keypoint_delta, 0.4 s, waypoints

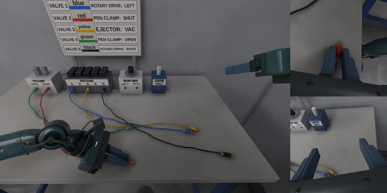R 271 166 338, -22 57 79, 96 -1 27, 75. L -66 415 206, 78 62 -1, -1 -1 -100, 13. Base. Head 0 38. Camera 1283, 0 62 79, 100 0 0

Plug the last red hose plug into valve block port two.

R500500500 L498486498501500522499500496 B500500500
